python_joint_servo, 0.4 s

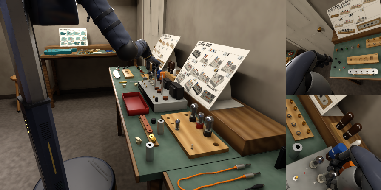R joints 23 24 -43 88 8 -61 44, 560 -159 119, 0 0 -100, 100 -1 0, 13, tips 14 32 124, 24 59 125, 7 61 125, -10 42 56, -22 42 51. L joints 32 73 -17 129 63 -84 42, 459 330 454, 0 0 -100, -100 0 0, 96, tips 15 12 123, 21 -106 124, 4 -106 125, -13 -107 122, -28 -104 102. Torso joints 931. Base. Camera -291 -955 450, 64 66 -38, 72 -69 0
right.servo_j([0.393, 0.427, -0.743, 1.532, 0.139, -1.064, 0.764])
right.gripper.move(0.013)
right.move_thumb(0.014, 0.032, 0.124)
right.move_index(0.024, 0.059, 0.125)
right.move_middle(0.007, 0.061, 0.125)
right.move_ring(-0.010, 0.042, 0.056)
right.move_little(-0.022, 0.042, 0.051)
left.servo_j([0.564, 1.279, -0.300, 2.256, 1.102, -1.474, 0.741])
left.gripper.move(0.096)
left.move_thumb(0.015, 0.012, 0.123)
left.move_index(0.021, -0.106, 0.124)
left.move_middle(0.004, -0.106, 0.125)
left.move_ring(-0.013, -0.107, 0.122)
left.move_little(-0.028, -0.104, 0.102)
torso.move(0.931)
base.move(0.000, 0.000, 0.000)

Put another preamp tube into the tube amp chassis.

right.servo_j([0.384, 0.413, -0.745, 1.496, 0.118, -1.035, 0.776])
right.gripper.move(0.000)
right.move_thumb(0.016, 0.049, 0.118)
right.move_index(0.022, 0.049, 0.122)
right.move_middle(0.006, 0.054, 0.122)
right.move_ring(-0.011, 0.043, 0.056)
left.servo_j([0.564, 1.278, -0.300, 2.257, 1.102, -1.475, 0.742])
